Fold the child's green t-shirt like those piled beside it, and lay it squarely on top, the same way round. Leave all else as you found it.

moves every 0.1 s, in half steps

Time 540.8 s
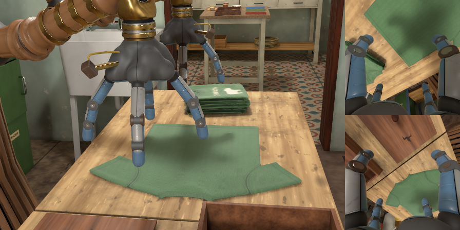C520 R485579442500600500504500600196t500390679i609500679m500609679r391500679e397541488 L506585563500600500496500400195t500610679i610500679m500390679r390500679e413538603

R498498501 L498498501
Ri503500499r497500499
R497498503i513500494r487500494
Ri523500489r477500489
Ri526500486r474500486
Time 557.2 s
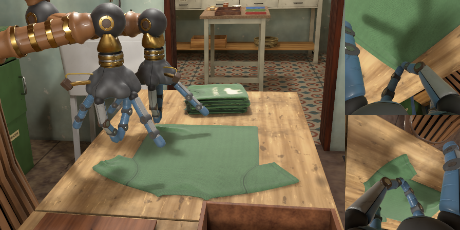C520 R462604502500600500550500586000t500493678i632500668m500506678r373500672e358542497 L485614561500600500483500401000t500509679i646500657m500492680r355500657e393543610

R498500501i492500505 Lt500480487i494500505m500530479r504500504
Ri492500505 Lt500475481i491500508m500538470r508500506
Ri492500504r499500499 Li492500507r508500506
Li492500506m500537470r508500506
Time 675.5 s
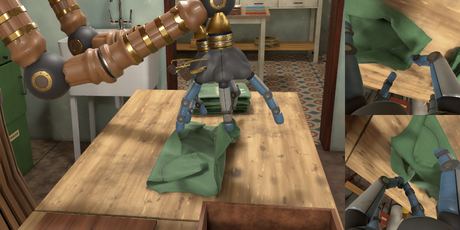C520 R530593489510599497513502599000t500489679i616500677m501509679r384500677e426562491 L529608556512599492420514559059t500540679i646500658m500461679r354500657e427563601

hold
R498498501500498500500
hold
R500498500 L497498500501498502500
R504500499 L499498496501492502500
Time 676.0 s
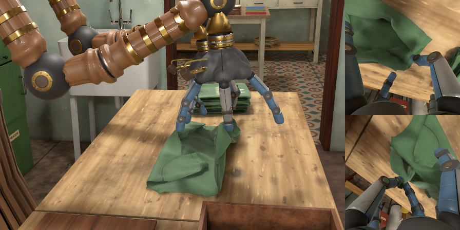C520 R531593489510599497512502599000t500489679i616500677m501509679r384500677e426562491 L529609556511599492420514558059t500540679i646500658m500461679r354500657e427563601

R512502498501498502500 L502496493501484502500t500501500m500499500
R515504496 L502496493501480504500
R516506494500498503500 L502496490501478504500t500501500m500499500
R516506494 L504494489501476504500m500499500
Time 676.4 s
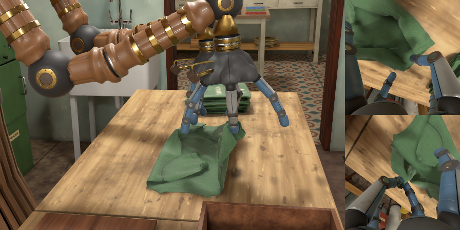C520 R534594488508600498511501599000t500489679i616500677m501509679r384500677e430560490 L530608554510599495412511546061t500541679i646500658m500460679r354500657e429561598

R519506495501496502500 L504496486501474504500t500501500m500499500
R521508493501496502500 L504498486501472504500m500499500
R523506494500498503500 L503498487502470506500
R522508495500496503500 L501498486501468507500
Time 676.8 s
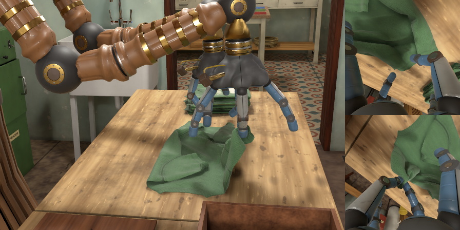C520 R539597486506600498509501600000t500489679i616500677m501509679r384500677e435557489 L531608551506600498404507526063t500541679i646500658m500459679r354500657e433559595

R520508496500496503500 L501498486501468507500t500501500m500499500
R517508496501496502500 L503496485501468504500
R516510497501496502500 L503498485501466504500
R514508499 L503502485501468504500
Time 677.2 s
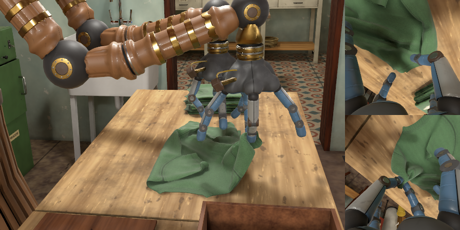C520 R544599485503600499506500600000t500489679i616500677m501509679r384500677e439554488 L531608547502600500400502500064t500542679i646500658m500458679r354500657e436556591

R514508501498498501500 L503506485501474504500
R514510501 L503512485500476503500
R514510501500498500500 L506518485500478500500
R514510501500496500500 L504526489499480498500
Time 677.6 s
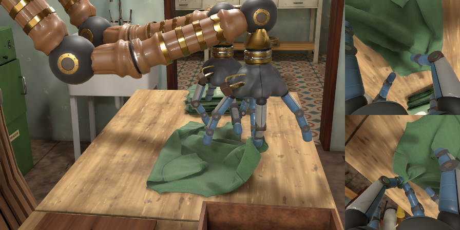C520 R547602485502600499504501600000t500489679i616500677m501509679r384500677e443552488 L533611543499600500402499480065t500542679i646500658m500458679r354500657e439553587

R513508500 L501528492499484498500
R511508501500498500500 L497524497499490498500
R510508502500498500500 L496518501499496498500
R507508502500498500500 L497518503
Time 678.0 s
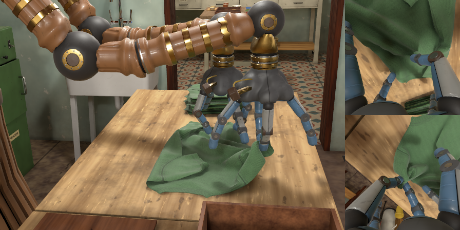C520 R550605485501600499502501600000t500489679i616500677m501509679r384500677e446550488 L533617542500600500404500472065t500542679i646500658m500458679r354500657e438554586

R504510502500498500500 L497516503500500500500
R504508502500498500500 L497514503
R504506502500498500500 L498512501
R504504502500498500500 L497510503
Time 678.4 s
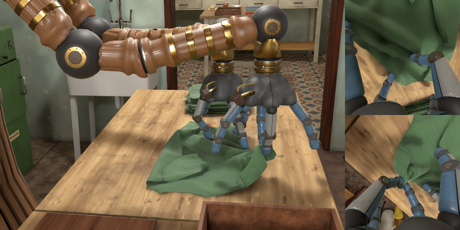C520 R552607485501600500500500600000t500489679i616500677m501509679r384500677e447549488 L533621542500600500404500471065t500542679i646500658m500458679r354500657e438554586

R501504502500498500500 L497508503
R501504502500498500500 L497508503
R501502502 L496508501
L496508501
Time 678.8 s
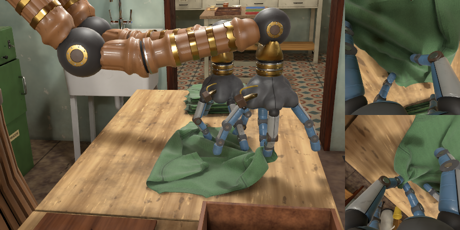C520 R553608485500600500499500600000t500489679i616500677m501509679r384500677e448548488 L533622542500600500404500471064t500542679i646500658m500458678r354500657e438554587

Lm500499501
hold
hold
L500506503t500504500m500494502
L504506505
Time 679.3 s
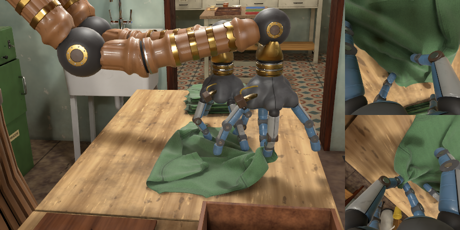C520 R553608485501600500499500600000t500489679i616500677m501509679r384500677e448548488 L533622542500600500404500472065t500544679i646500658m500459678r354500657e438554587

L505506506t500509500m500488502
R500498503 L506506508t500505500m501490502
L506506508t500509500m501483502
L505504506t500506500
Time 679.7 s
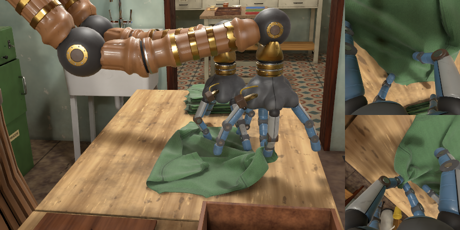C520 R553608485501600500499500600000t500489679i616500677m501509679r384500677e448548488 L535622542500600500404500472076t500551678i646500658m500455678r354500657e439553586

L507504505t500510500m500479502
L508504506t500507500
L508504506t500511500m500479501
L508506506t500506500m500482501
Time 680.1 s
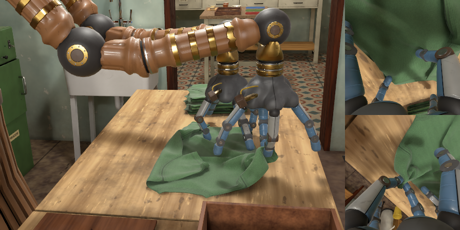C520 R553608485501600500499500600000t500489679i616500677m501509679r384500677e448548488 L537622543501600500404501472105t500563678i646500658m500438678r354500657e441552586

L505506506t500510500m500479500
L505504506t500509500m500481500
L505506506t500512500m500480500
L507506505t500511500m499482500
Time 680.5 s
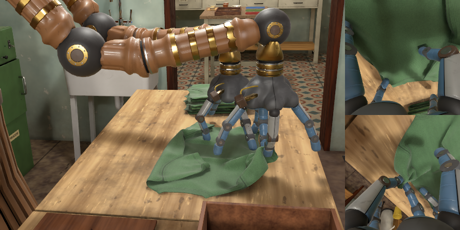C520 R553608485501600500499500600000t500489679i616500677m501509679r384500677e448548488 L539622544501600500404501472124t500570678i646500658m500426677r354500657e442551586

L507504505t500511500m499483500
L505504506t500512500m499483500
L505504506t500513500m500483500
L508506506
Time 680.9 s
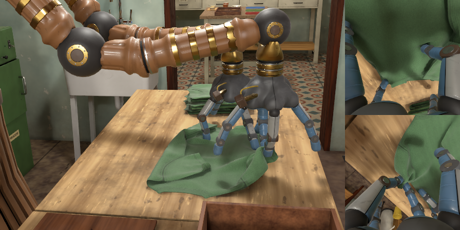C520 R553608485501600500499500600000t500489679i616500677m501509679r384500677e448548488 L541622544501600500404501472139t500579678i646500658m500420678r354500657e443550586

Lm500486500
Lt500499500i499500501m500502501r501500501
Lt500490500i494500505m500515500r505500504
Lt500484499i492500506m500524498r508500506
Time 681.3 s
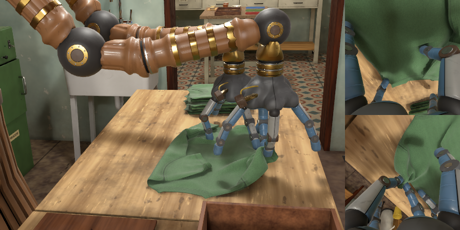C520 R553608485501600500499500600000t500489679i616500677m501509679r384500677e448548488 L542622544501600500404501472123t500571678i642500660m500428678r357500660e444549586

L495506504t500486499i492500506m500523498r508500506
Lt500489499i492500506r508500506
Lt500492500i492500505m500508500r508500505
Li492500505m500503501r508500505
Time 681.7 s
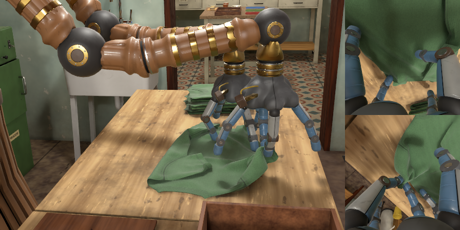C520 R553608485501600500499500600000t500489679i616500677m501509679r384500677e448548488 L541622544501600500404501472092t500558678i632500668m500446676r368500667e444549586

Li492500505r507500505
Lt500498501m500500502r503500503
Lt500499501i499500501r502500502
Li504500498r498500499
Li507500496r494500496
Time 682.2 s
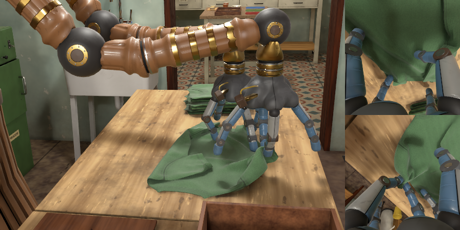C520 R553608485501600500499500600000t500489679i616500677m501509679r384500677e448548488 L541622544501600500404501472090t500556679i628500671m500446677r372500671e445549586

Li508500495r492500495
Li508500495m500499501r492500495
Li506500495r494500496
Li504500496r496500497
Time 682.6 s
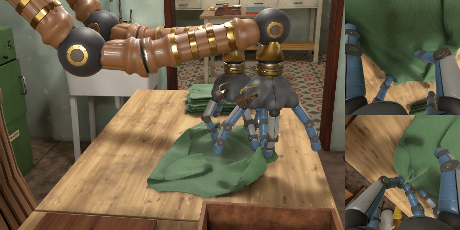C520 R553608485501600500499500600000t500489679i616500677m501509679r384500677e448548488 L541622544501600500404501472090t500556679i638500665m500446677r362500665e444549586

Li504500496r495500496
L494506505i507500494
L489506506498498501500i508500493
L485506507
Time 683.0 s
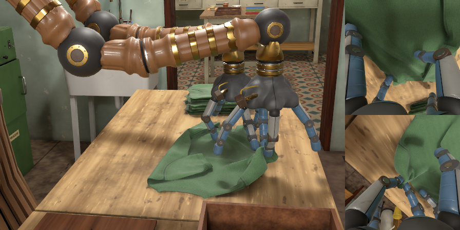C520 R553608485501600500499500600000t500489679i616500677m501509679r384500677e448548488 L541622544501600500404501471091t500556679i638500664m501445678r358500661e444550586

L482506507500498503500i506500495r498500498
L479506507
L476506509501498502500
L475506510501496502500
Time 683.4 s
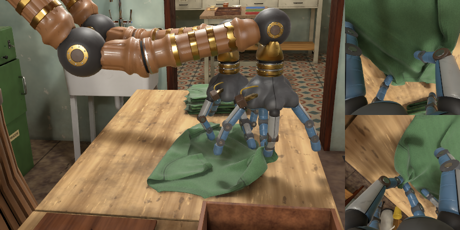C520 R553608485501600500499500600000t500489679i616500677m501509679r384500677e448548488 L538622545502600500405502470091t500555678i643500660m501444678r359500662e440553587

L476506512
L478506511500498503500
L478506511
L479506509501498502500
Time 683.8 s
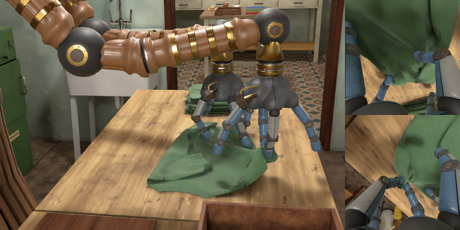C520 R553608485501600500499500600000t500489679i616500677m501509679r384500677e448548488 L534622547502600500405502468091t500555678i644500660m501444678r359500662e436555589

L481506508
L482506510501498502500
L484506508
L487506506498498501500
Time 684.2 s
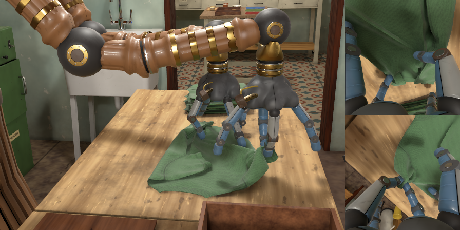C520 R553608485501600500499500600000t500489679i616500677m501509679r384500677e448548488 L531622548502600501406502467090t500554678i644500660m501444678r359500662e433557590

hold
hold
hold
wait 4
R494490502 L494498502r495500496
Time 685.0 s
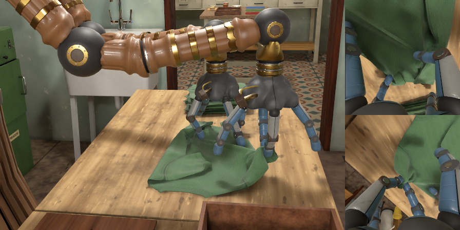C520 R553608485501600500499500600000t500489679i616500677m501509679r384500677e448548488 L530622548502600500406502467090t500554678i644500660m501444678r359500662e433558590

R491484502 L494492502t500503501i501500499m499500501
R488480502 L495486504t500507501i502500498m499494501
R484476503 L495478504t500503500m499497500r498500498
R481474502 L497474503t500504500i503500497m499495500
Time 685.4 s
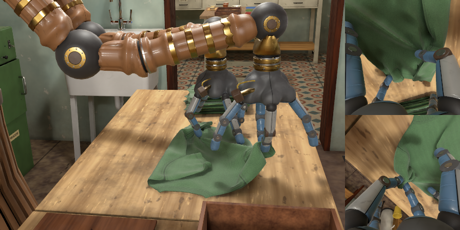C520 R551604485501600500499500600000t500489679i616500677m500509679r384500677e446549488 L530619548502600500406502466098t500559679i643500660m500441679r355500658e433558590

R478474502 L500472503501502502500t500499500m500501500
R474476503500502500500 L503470503t500494499i501500499m500508499r502500501
R473478504500506500500 L507470505500502500500t500486497i498500501m500519496r506500505
R473480504499508498500 L509470505498502501500t500478494i496500504m500531491r508500506
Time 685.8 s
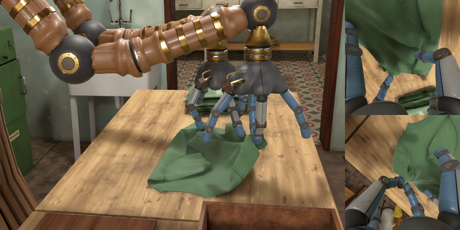C520 R546600485501600500500500600000t500489679i616500677m501509679r384500677e442552488 L530614549501600500405501468090t500556678i642500661m500445678r356500659e434557590

R473482504499508498500 L509470505498502501500t500501501i505500496m500498501r497500498
R472482507500508497500 L508472506500504500500t500506503m500490504
R471482509500508497500 L508474509t500507504m500487505
R471484509499508498500 L509476511501502502500t500500501
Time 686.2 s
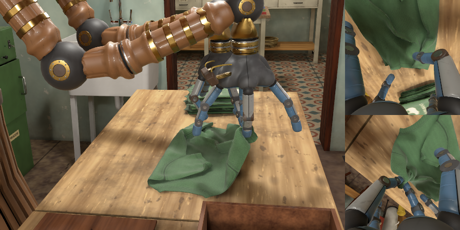C520 R541596486504600499507500600000t500489679i616500677m501509679r384500677e437556489 L533608550501600500405501470079t500551678i645500659m500451678r354500658e437555590

R474486506499508498500 L509478508500502503500
R478490505500506500500 L509480505
R481492505500504500500 L507484505
R488494505 L503490503500502500500
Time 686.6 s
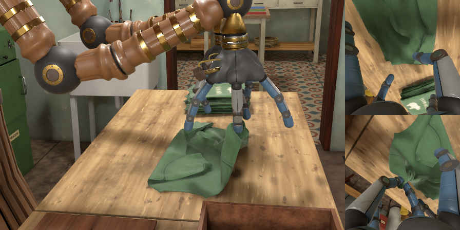C520 R535593487505600499512501599000t500489679i616500677m501509679r384500677e433558490 L535603551500600500404500471080t500550679i646500658m500450679r354500657e440553589

L500496503
hold
hold
hold
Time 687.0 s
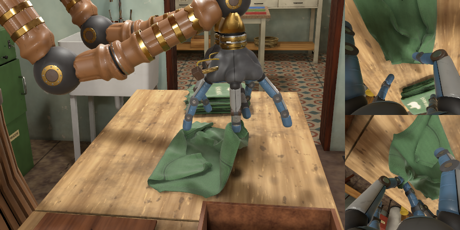C520 R535593487505600499512501599000t500489679i616500677m501509679r384500677e433558490 L535603551500600500404500472080t500550679i646500658m500450679r354500657e440553589

L497498500500506500500t500503500m500498500
L497498500497512500500
L496500501497516500500t500507500m500493500
L496502501498520501500t500502500m500498500
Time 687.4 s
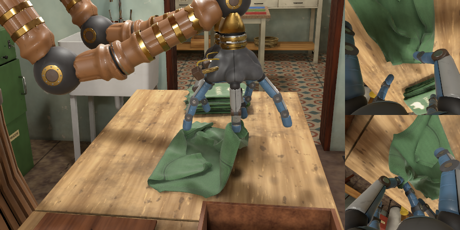C520 R535593487505600499512501599000t500489679i616500677m501509679r384500677e433558490 L535603551500600499402499479087t500554679i646500658m500447679r354500657e440554590

L496502501498524501500t500505500m500494500
L498502501497524500500t500502500m500498500
L497504500497526500500t500507500m500493500
L494504499497526500500t500502500m500498500
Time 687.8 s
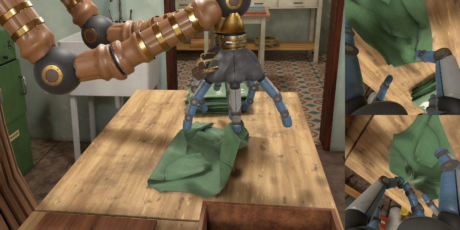C520 R535593487505600499512501599000t500489679i616500677m501509679r384500677e433558490 L535604550499600498400499499097t500559679i646500658m500442679r354500657e440554591

L496506501498528501500t500506500m500493500
L496508501497528503500t500502500m500498500
L496508501496526501500t500507500m500493500
L497510503497524500500t500507500m500493500
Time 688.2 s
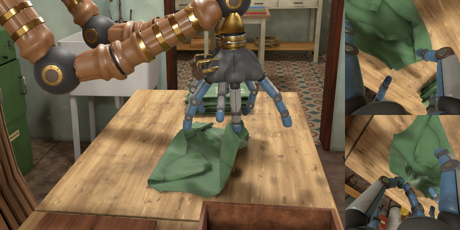C520 R535593487505600499512501599000t500489679i616500677m501509679r384500677e433558490 L534606550497600496402498520107t500564679i646500658m500437679r354500658e441554592

L497516503497516500500
L497522503
L497526503500500500500
L497526503
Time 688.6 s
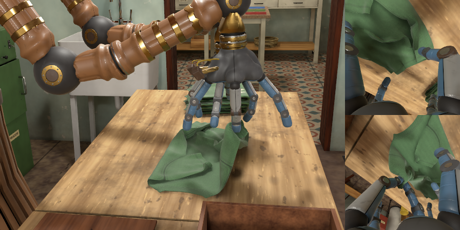C520 R535593487505600499512501599000t500489679i616500677m501509679r384500677e433558490 L534611550496600495404498527119t500570679i646500658m500431679r354500657e440554593

L498524501
L498522501
L498512501
L498502501
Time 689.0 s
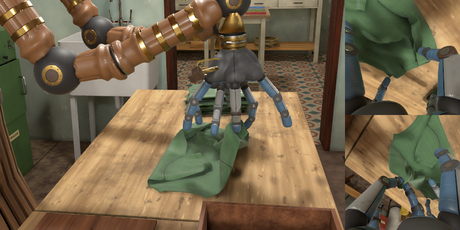C520 R535593487505600499512501599000t500489679i616500677m501509679r384500677e433558490 L534616550497600495404498527119t500570679i646500658m500431679r354500658e440555593

hold
hold
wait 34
L498506501t500501500m500499500
L500514500t500502500m500497500
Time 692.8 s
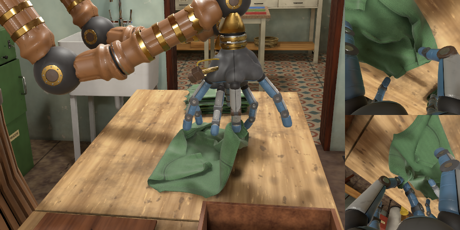C520 R535593487505600499512501599000t500489679i616500677m501509679r384500677e433558490 L534616550497600495404498527119t500570679i646500658m500431679r354500658e440555593

L500516500
L500516500t500501500m500499500
L498518501500502500500
L498516501
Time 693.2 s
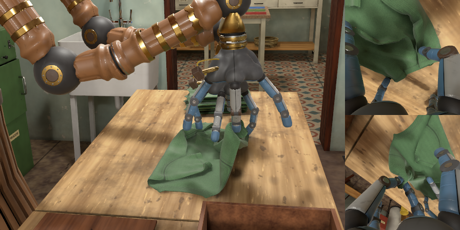C520 R535593487505600499512501599000t500489679i616500677m501509679r384500677e433558490 L535620550496600495404498527123t500571679i646500658m500429679r354500658e440554593

L498512501t500495499i499500501m500507499r501500501
L497510503t500491499i495500504m500513499r505500504
L495510504t500488499i493500506m500516499r509500508
Li492500506m500511499
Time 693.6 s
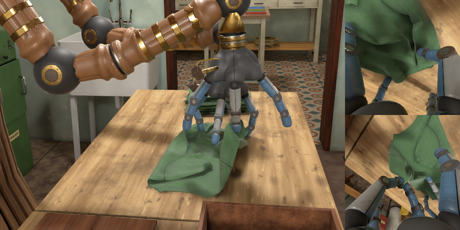C520 R535593487505600499512501599000t500489679i616500677m501509679r384500677e433558490 L535622550497600495404499528110t500566678i643500660m500436678r357500661e440554593

Lt500494500i492500506m500506500r508500506
Lt500495500i492500506r506500505
Lt500497500i492500505m500501501r503500502
Li496500502m500500501
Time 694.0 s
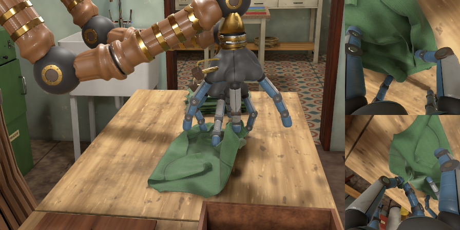C520 R535593487505600499512501599000t500489679i616500677m501509679r384500677e433558490 L535622550497600495404498528096t500559678i633500668m500443677r366500668e440554593

Li501500499r498500498
Lt500499501i506500496m500499501
Li507500496r496500497
Li506500496r496500497
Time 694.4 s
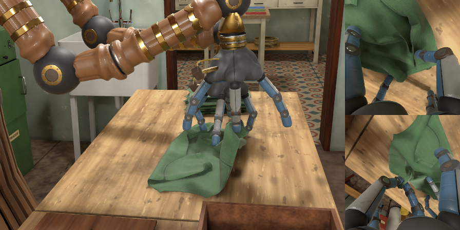C520 R535593487505600499512501599000t500489679i616500677m501509679r384500677e433558490 L535622550497600495404498528096t500559679i636500666m500443678r364500666e440554593

Li505500496r495500497
Lr496500497
Li503500497r497500497
L494508502i503500498r498500498
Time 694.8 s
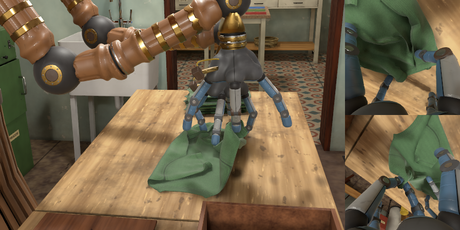C520 R535593487505600499512501599000t500489679i616500677m501509679r384500677e433558490 L535622550496600495404498528096t500559679i640500662m500443678r360500662e440554593

Lr498500498
Li501500499
Li501500499
Lr499500499
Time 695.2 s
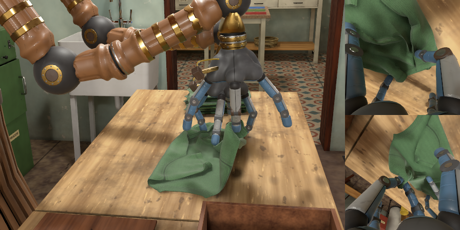C520 R535593488505600499512501599000t500489679i616500677m501509679r384500677e433558490 L535622550496600495404498528096t500559679i641500662m500443678r358500660e440554593

hold
hold
Lm500499501
Li503500497
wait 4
Lr499500500
hold
hold
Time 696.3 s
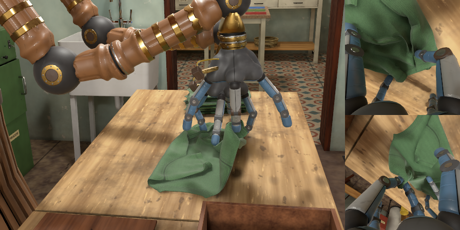C520 R535593487505600499512501599000t500489679i616500677m501509679r384500677e433558490 L535622550497600495404498528096t500559679i640500663m500443678r355500659e440554593

Lr500500499
hold
Lr500500499
hold
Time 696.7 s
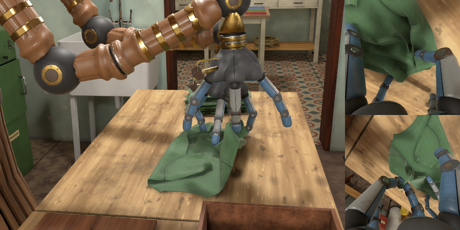C520 R535593487505600499512501599000t500489679i616500677m501509679r384500677e433558490 L535622550497600495404498528096t500559679i640500663m500443678r356500659e440554593

Lr500500501
R500500500 L497508503t500501500i503500497m500498501
R504504499 L498508501t500505500m500494501r499500500
R509506498 L501508502t500503500i506500494m500495501
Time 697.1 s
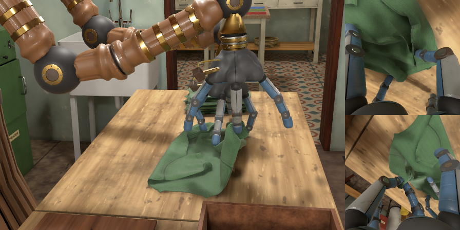C520 R536594487505600499512501599000t500489679i616500677m501509679r384500677e433558490 L535622550497600495404498528098t500561678i638500664m500443678r355500659e440554593

R512508498e514494507 L504508502t500509500m500488501r499500499
R514508499 L504508502500498500500t500503500m500492501r498500498
R517510502 L504508502t500508500i507500494m499486501
R517510499 L504506502t500504501m499489502
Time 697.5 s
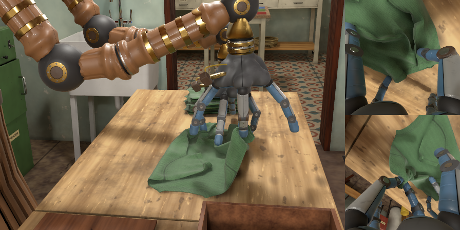C520 R539596487505600499513501599000t500489679i616500677m501509679r384500677e436557490 L537622550497600495404498527108t500566678i641500662m501438678r356500660e442553593

R519512498 L504506499t500510501i504500497m499483501r497500497
R520514499 L503508500500498500500t500505501i503500497m499488501
R518514500 L503508500t500510500m499483500
R518512500 L504506502501498502500t500507500m499488500
